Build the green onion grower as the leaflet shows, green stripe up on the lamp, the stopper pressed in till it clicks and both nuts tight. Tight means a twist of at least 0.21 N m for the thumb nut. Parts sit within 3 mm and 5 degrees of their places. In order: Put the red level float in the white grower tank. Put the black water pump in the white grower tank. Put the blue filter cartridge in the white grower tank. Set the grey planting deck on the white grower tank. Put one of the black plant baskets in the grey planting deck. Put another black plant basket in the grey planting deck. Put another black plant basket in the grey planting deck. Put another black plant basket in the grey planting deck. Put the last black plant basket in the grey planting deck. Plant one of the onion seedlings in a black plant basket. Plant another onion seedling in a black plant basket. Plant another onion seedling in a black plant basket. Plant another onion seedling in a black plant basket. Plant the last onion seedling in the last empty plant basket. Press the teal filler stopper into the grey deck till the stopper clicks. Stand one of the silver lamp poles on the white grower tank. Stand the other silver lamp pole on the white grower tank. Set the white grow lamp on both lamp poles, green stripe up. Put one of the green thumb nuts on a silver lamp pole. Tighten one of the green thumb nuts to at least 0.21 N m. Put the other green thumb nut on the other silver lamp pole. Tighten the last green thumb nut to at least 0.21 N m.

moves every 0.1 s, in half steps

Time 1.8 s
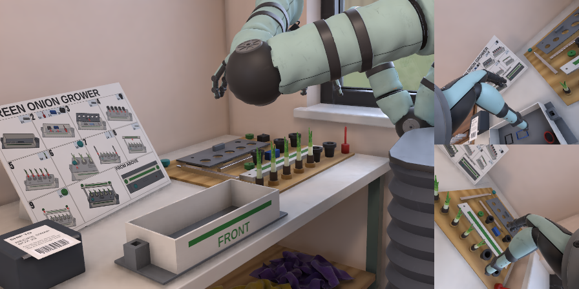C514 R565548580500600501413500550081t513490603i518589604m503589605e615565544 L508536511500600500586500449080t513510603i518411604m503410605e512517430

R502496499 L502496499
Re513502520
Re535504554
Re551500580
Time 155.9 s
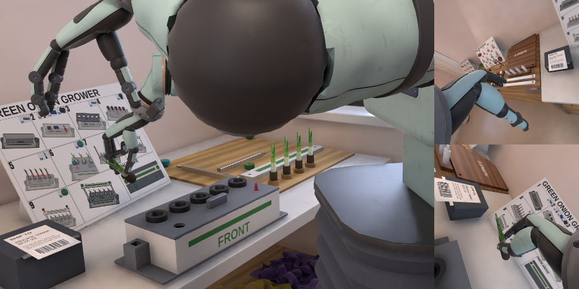C514 R450564478499600496402500521000t512531604i513550605m505537553e512499535 L461519390500600500600500502080t513510603i518411604m503410605e502502323

R520476485466488506500
R523482483466488506500
R527488482465488505500
R525492478467488504500
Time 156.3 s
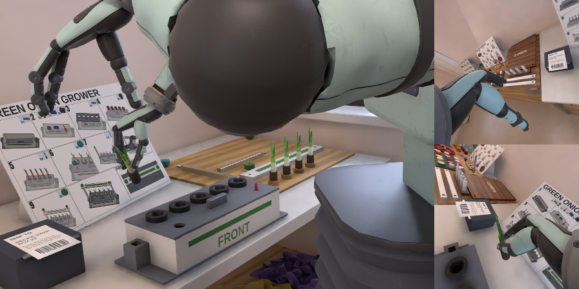C514 R455560473496595470401500512000t512531604i513550605m505537553e520497542 L461519390500600500600500502080t513510603i518411604m503410605e502502323

R526496475467488504500
R528498474464488503500
R527498477466488502500t502510497m500501499
R527502477465488500500
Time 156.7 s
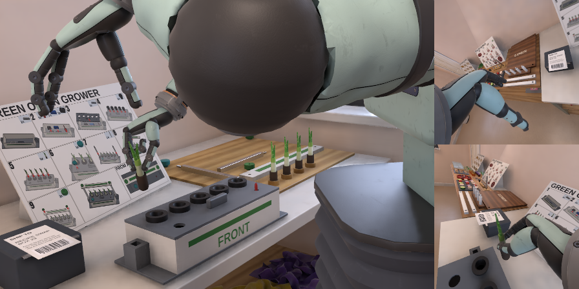C514 R461560467498585447400500503001t513531604i513550605m505538553e527500546 L461519390500600500600500502080t513510603i518411604m503410605e502502323

R527504477465488500500
R525506478465488500500
R523506479467488499500
R521512484469490499500
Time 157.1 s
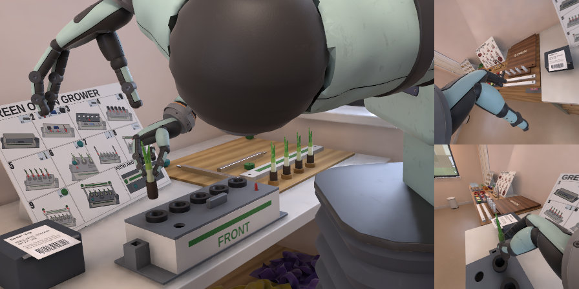C514 R466561462504568427400499494001t513531604i513550605m505538552e531504548 L461519390500600500600500502080t513510603i518411604m503410605e502502323

R515516489473492499500
R509514491481494497500
R505512496488496499500
R501506497
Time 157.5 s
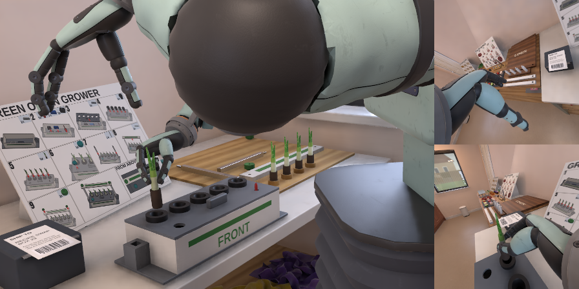C514 R467565461508558419400499490001t513531604i513550605m505538552e531508547 L461519390500600500600500502080t513510603i518411604m503410605e502502323

hold
hold
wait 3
R501498497
hold
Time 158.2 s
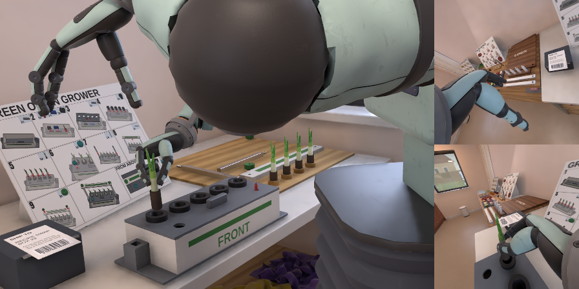C514 R467565461508558419400499490001t513531604i513550605m505538552e531508547 L461519390500600500600500502080t513510603i518411604m503410605e502502323

R503496497
hold
hold
R504504498503500501500
R503512497506500504500
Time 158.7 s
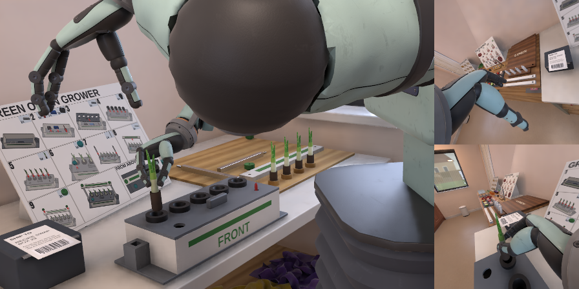C514 R467566460507559420400499490001t513531604i513550605m505538552e531509547 L461519390500600500600500502080t513510603i518411604m503410605e502502323

R503522497
R503528497
R504532498
R501530497
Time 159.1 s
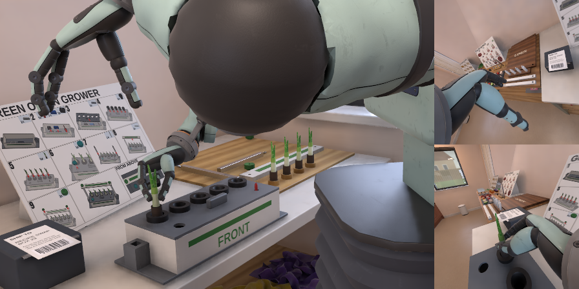C514 R467573460507560421400498490001t513531604i513550605m505538552e532515546 L461519390500600500600500502080t513510603i518411604m503410605e502502323

R502524499
R502516499
R502508499
hold
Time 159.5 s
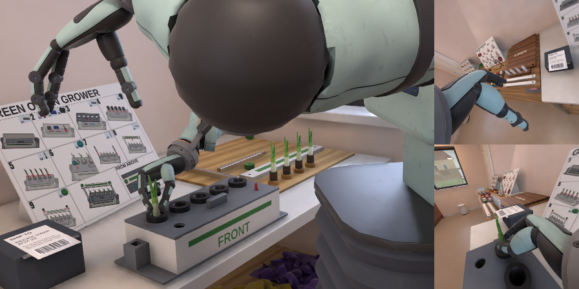C514 R467576460507560421400498490001t513530604i513550605m505538552e532518545 L461519390500600500600500502080t513510603i518411604m503410605e502502323

hold
Rt501507498i501492497
Rt500502499i500497499
Rt500499500i500501500
Rt500499500i500502500
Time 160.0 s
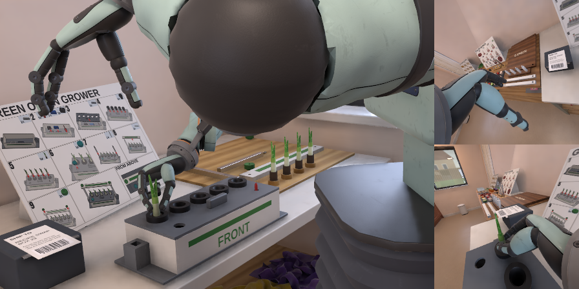C514 R467576460507561421400498490003t513529604i513551605m505538552e532518545 L461519390500600500600500502080t513510603i518411604m503410605e502502323

Rt500499500i500502500
Rt500498500i500502500
Rt500493500i500505500m500500501
Ri500505500m500500502
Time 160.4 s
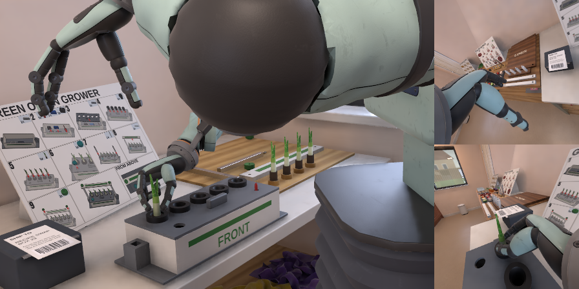C514 R467576460507561421400498490009t513525605i513555605m505538553e532518545 L461519390500600500600500502080t513510603i518411604m503410605e502502323

Rm500499507
Rm500499507
R503494501m500499506
R501484513m500500502
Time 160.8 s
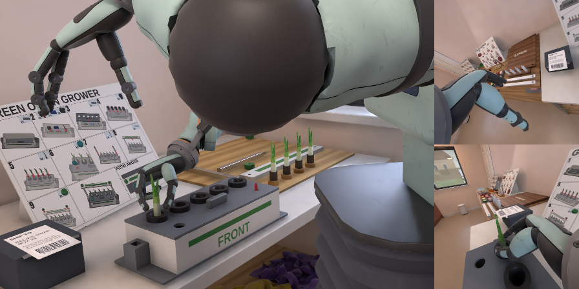C514 R467576461507560421400498490013t513522604i513558605m505537560e532518545 L461519390500600500600500502080t513510603i518411604m503410605e502502323

R499476522m500500502
R500476524m500500502
R500480520
R501488508
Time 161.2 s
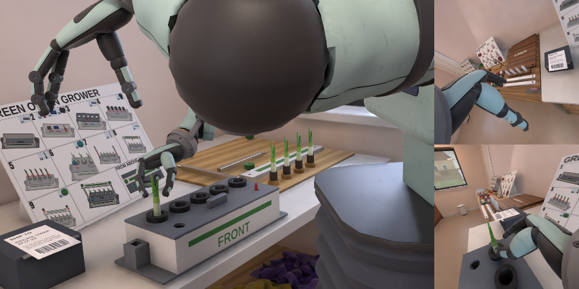C514 R467572466506561421400498491013t513522604i513558605m506536562e532511547 L461519390500600500600500502080t513510603i518411604m503410605e502502323

R503494501
hold
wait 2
Rt500496501i500505501m499500504
Rt499487502i500515502m499504519
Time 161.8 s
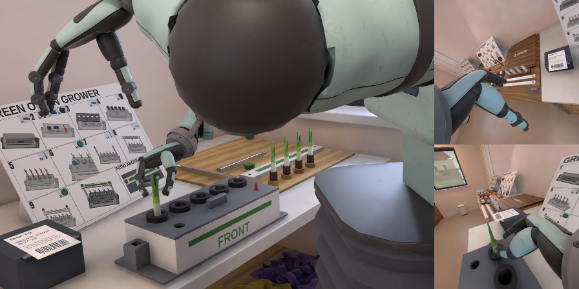C514 R467571466507561421400498490014t513521605i513558605m505536563e532510547 L461519390500600500600500502080t513510603i518411604m503410605e502502323

Rt500476501i503524501m498522537
Rt500473498i505522499m499544538
Rt500479497i505518497m500544524
Ri505509497m502534507
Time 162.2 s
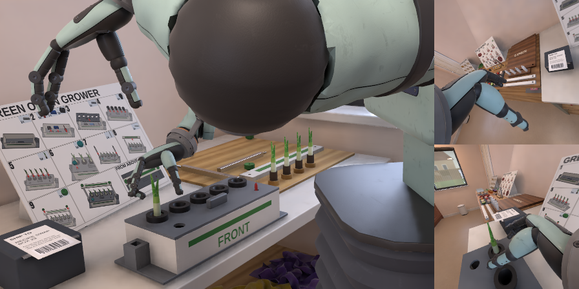C514 R467571466507561421400498490071t513495605i517584606m503572605e532510547 L461519390500600500600500502080t513510603i518411604m503410605e502502323

Rm502518500
hold
hold
Rm500501500
hold
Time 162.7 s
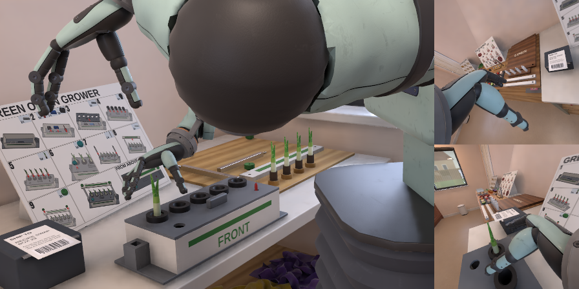C514 R467571466507561421400498490081t512490603i520586605m505590605e532510547 L461519390500600500600500502080t513510603i518411604m503410605e502502323

R501496497501498502500t500506501i500501500m500498500
R503484497502496505500t500512501i500495500m500492500
R504466498505492511500t500516501i500490500m500488500
R503452501508486518500t500513500i500490499m500488500
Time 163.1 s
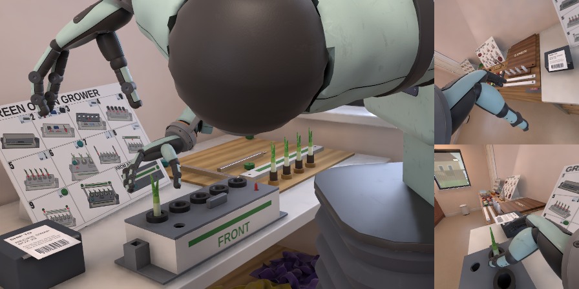C514 R467567466506563423401492485064t513502605i520578606m505581605e532507548 L461519390500600500600500502080t513510603i518411604m503410605e502502323

R506444504511480524500t500512500i500491499m500488500
R510446509513478525500t500513500i500489500m500488500
R515454513514478527500t500509500i500487500m500488500
R519464518512476527500t500506500i500488500m500488500
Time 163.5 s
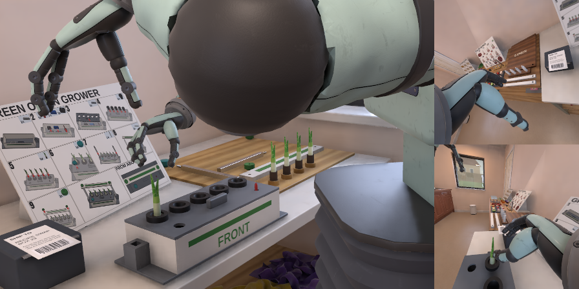C514 R469557469505572431409475468038t513515604i520565605m505566605e533496549 L461519390500600500600500502080t513510603i518411604m503410605e502502323

R523472523511474526500t500503500i500495500m500495500
R525482526513476525500t500503500i500496500m500495500
R527488527513476525500t500503500m500496500
R529494531513474525500t501500500i500499500m500499500
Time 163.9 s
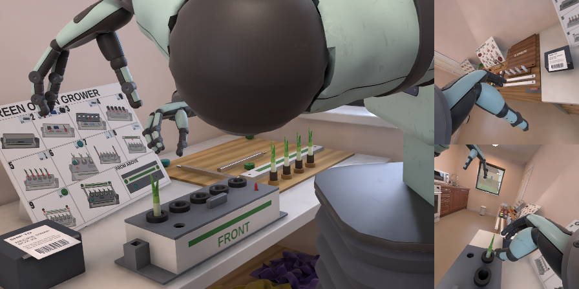C514 R474554475502579439423463449029t513518605i520559605m505560605e537489551 L461519390500600500600500502080t513510603i518411604m503410605e502502323

R529498535514472522500t501505499i500497499m500497499
R530502537514474522500t500499500i501500500m500499500
R531502536512474523500t500504500i500498500m500498500
R531502535513472520500t500507499i499497500m500497500
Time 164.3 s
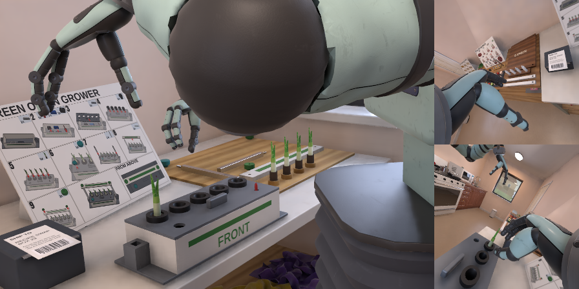C514 R481555484499585448442457431025t513520604i520558605m505558605e542486552 L461519390500600500600500502080t513510603i518411604m503410605e502502323

R531502535513472520500t500501500i499500500m500501500
R531502536513472520500i500501500m500501500
R531500536513472520500
R531500536513470518500
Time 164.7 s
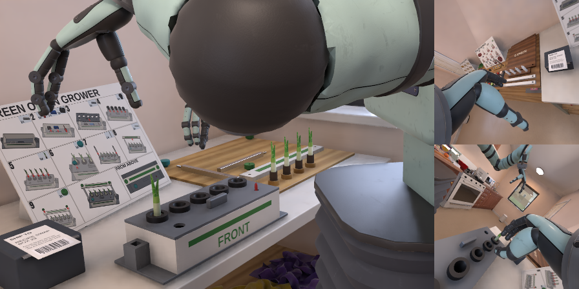C514 R488556493495590456466457416025t513521604i520558605m505559605e547483553 L461519390500600500600500502080t513510603i518411604m503410605e502502323

R532502538514470518500t500499500
R530502539514470518500
R531502536514468516500
R534504537514468516500
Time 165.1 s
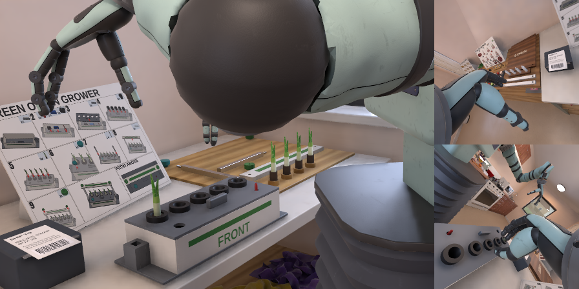C514 R494558502492593464493464407025t513520604i520558605m505559605e551481553 L461519390500600500600500502080t513510603i518411604m503410605e502502323

R534506537514468516500
R535504539513468514500
R535504539514468511500
R533504540514468511500
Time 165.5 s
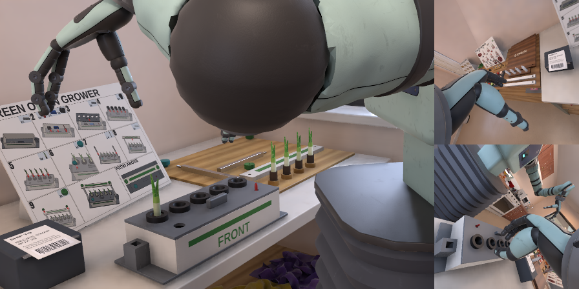C514 R502559512490595471519474405025t513520604i520558605m505559605e554479553 L461519390500600500600500502080t513510603i518411604m503410605e502502323

R532504543514466511500
R535504544513466510500
R536504543514466507500
R537504545514466507500
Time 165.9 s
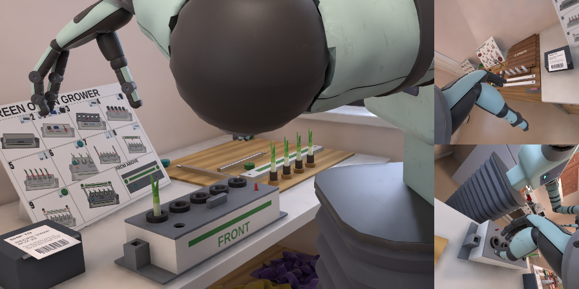C514 R509561522489597478545485412025t513520604i520558605m505559605e557477553 L461519390500600500600500502080t513510603i518411604m503410605e502502323

R537502545514464507500
R537502545515464504500
R536502547514466502500
R537504549513464501500
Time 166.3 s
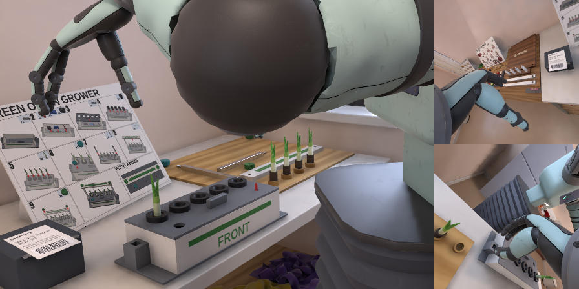C514 R517562534491598485567495426025t513520604i520558605m505559605e559475553 L461518390500600500600500502080t513510603i518411604m503410605e502502323

R539504548514464498500
R537506549514464498500
R536510547516466497500
R534514542515468494500
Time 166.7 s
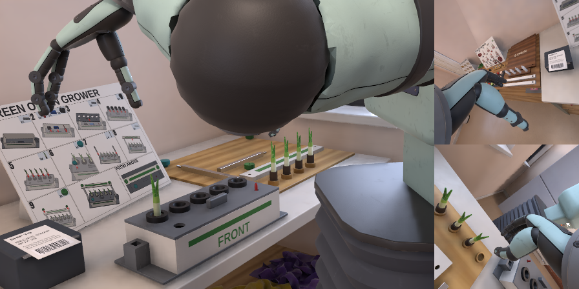C514 R526565545495600494584500446025t513520604i520558605m505559605e561475553 L461519390500600500600500502080t513510603i518411604m503410605e502502323

R528518538512470493500
R517520523509478496500
R510520507507486497500
R504514500
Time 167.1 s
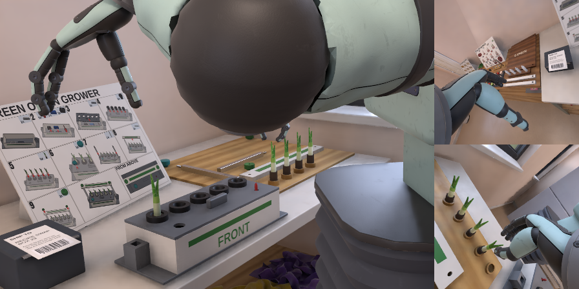C514 R529570550500600499591500459025t513520604i520558605m505559605e559477553 L461519390500600500600500502080t513510603i518411604m503410605e502502323

hold
hold
R504516494
R506538493
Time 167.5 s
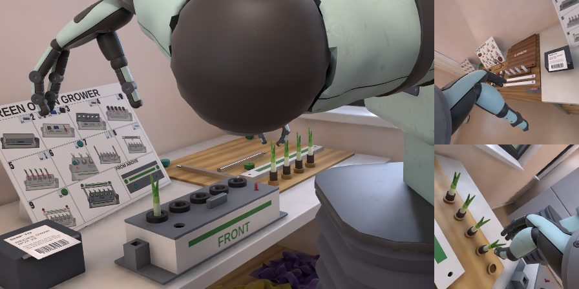C514 R529573550500600499591500459025t513520604i520558605m505559605e558478554 L461518390500600500600500502080t513510603i518411604m503410605e502502323

R505552496
R502554499
R502542499
R503524497503500501500
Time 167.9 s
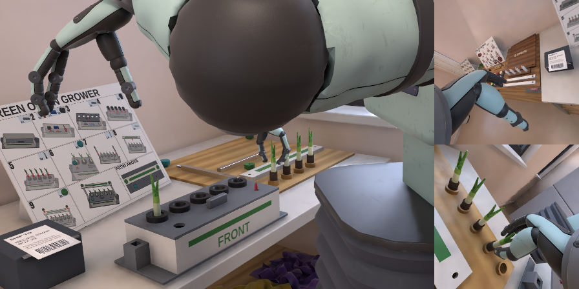C514 R529584550500600499591499459025t513520604i520558605m505559605e553484554 L461519390500600500600500502080t513510603i518411604m503410605e502502323

R503510497
hold
hold
Rt500502500i500498500m500498500
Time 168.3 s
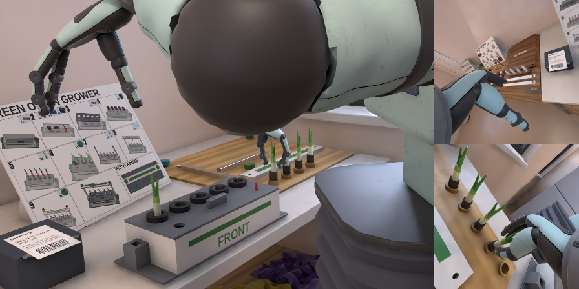C514 R529585549500600500591500459025t513520604i520558605m505559605e552485554 L461518390500600500600500502080t513510603i518411604m503410605e502502323

Rt500504500i500496500m500495500
Ri500496500
Rt500504500i500496500m500495500
Rt500503500i500496500m500496500
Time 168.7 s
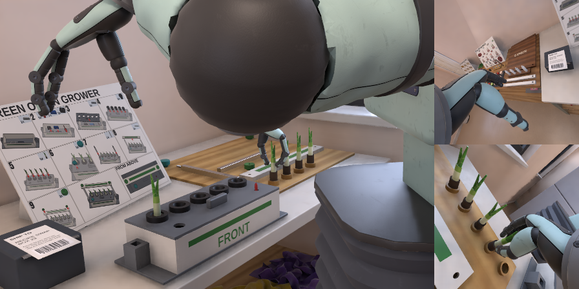C514 R529585549500600500591500459016t513525604i520554605m505553605e552485554 L461519390500600500600500502080t513510603i518411604m503410605e502502323

Rt500503500
Rt500508498i499496499m500496499
Rt500501500i500499500m500499500
Rt500505498i500497499m500497499
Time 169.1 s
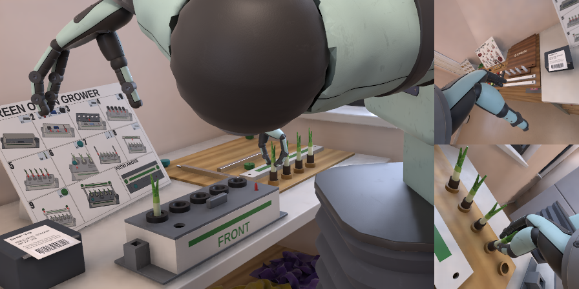C514 R529585549500600500591500459009t513529604i520551605m505550605e552485554 L461519390500600500600500502080t513510603i518411604m503410605e502502323

Rt501515494i499492497m500492496
R501492497t503528486i498485494m499486493
R501486497t504529484i497485493m499485492
R502482499t504529483i497485493m499484491
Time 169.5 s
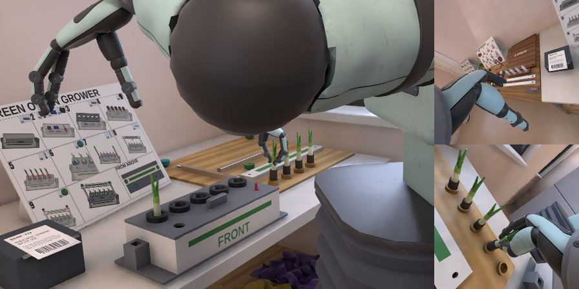C514 R529583549500600500591500459000t513535602i520548604m503548604e552485554 L461519390500600500600500502080t513510603i518411604m503410605e502502323

R501478497t504528483i496484493m500483490
R501476497t504527484i496481491
R501484497t503514493i496489496m501495499
R501492497t501502500i497496499m500501503
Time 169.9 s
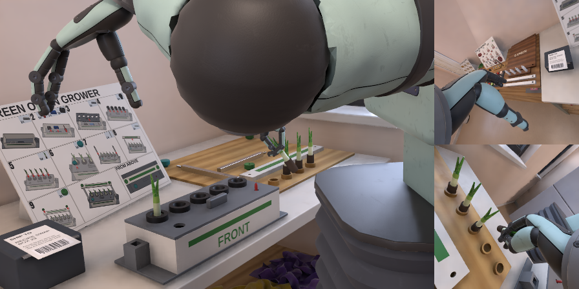C514 R529580549500600500591500459000t515550596i520541602m504535597e554483554 L461519390500600500600500502080t513510603i518411604m503410605e502502323

Rt500497504i498499501m500504505
Rt499493505i499500501m501508506
R501494497t500489506i500502501m501510506
R493486494499508498500t499481508i501506502m501515507
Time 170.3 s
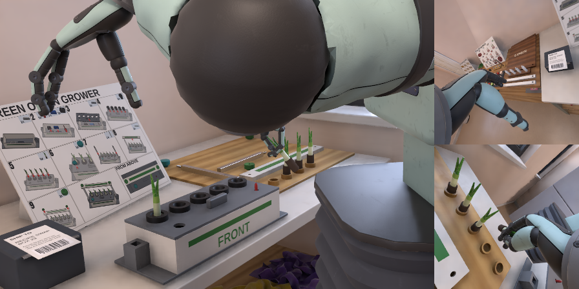C514 R529579549500600500591500458000t514549598i521544604m504537600e554482554 L461519390500600500600500502080t513510603i518411604m503410605e502502323

R502496499500500500500t499481507i500506501m501517507
R509504500i500506502m502518507
Ri499504501m502513504
Ri498503500
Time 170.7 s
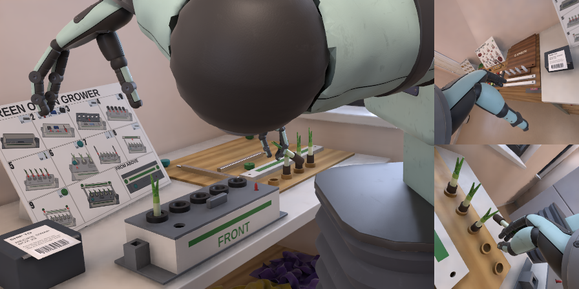C514 R529580549500600500591500459009t513532604i521550606m506557608e554483554 L461519390500600500600500502080t513510603i518411604m503410605e502502323

Ri498501500m502500500
Rm501496499
Rm501493498
Rm500491498
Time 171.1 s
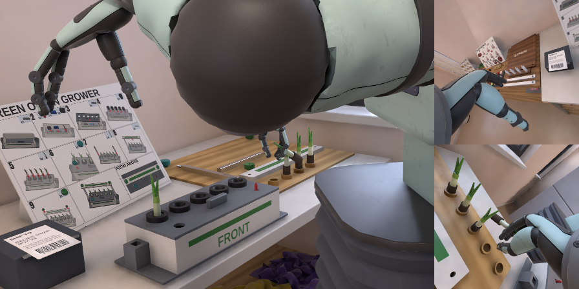C514 R529580549500600500591500459010t513530604i519548605m506558607e554482554 L461519390500600500600500502080t513510603i518411604m503410605e502502323

Rm500490497
Rm500489497
Rm500489497
Ri501504501m500489497
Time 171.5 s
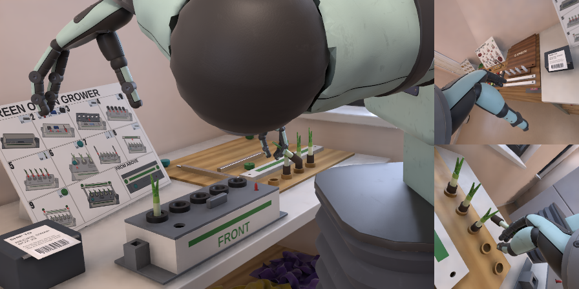C514 R529580549500600500591500459007t513530604i519546605m506553607e554482554 L461519390500600500600500502080t513510603i518411604m503410605e502502323

Ri501505501m500489497
Ri501506501m500489496
Ri501507501m500490496
Ri500507502m500490496
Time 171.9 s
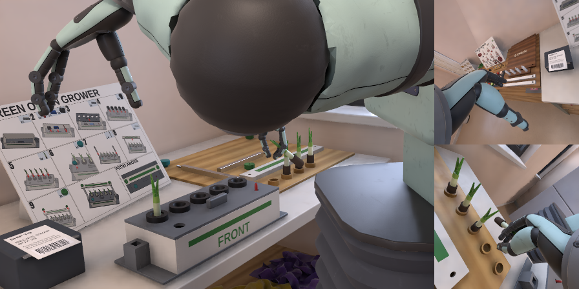C514 R529580549500600500591500459005t513530604i520547604m505549605e554482554 L461519390500600500600500502080t513510603i518411604m503410605e502502323

Ri500508502
Ri500505502m500494498
Rm500498499
Ri499501500m500499500
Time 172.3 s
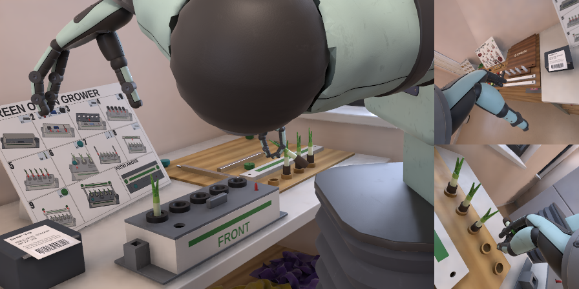C514 R529580549500600500591500459005t513530604i521552607m505544603e554482554 L461519390500600500600500502080t513510603i518411604m503410605e502502323

Rm501500500
Ri498499499m501501500
Rm501501500
Ri498499500m501501500
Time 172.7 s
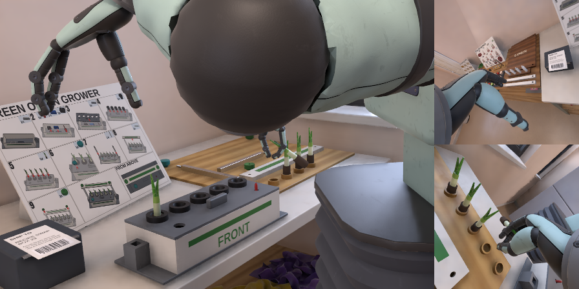C514 R529580549500600500591500459005t513530604i521550605m505547605e554482554 L461519390500600500600500502080t513510603i518411604m503410605e502502323

Ri498499500
Rm500499500
hold
hold
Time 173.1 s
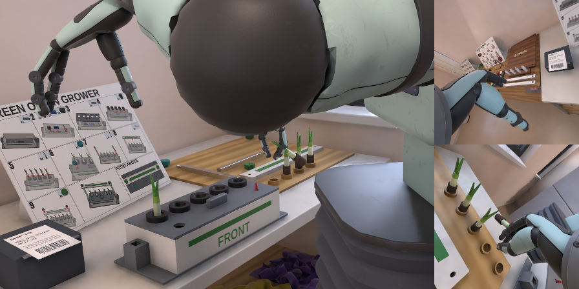C514 R529580549500600500591500459006t513530604i519547605m505550606e554482554 L461519390500600500600500502080t513510603i518411604m503410605e502502323

Rm501496499
R501488497500504500500
R501468497500510500500i500503501
R499450498500520500500m501495498
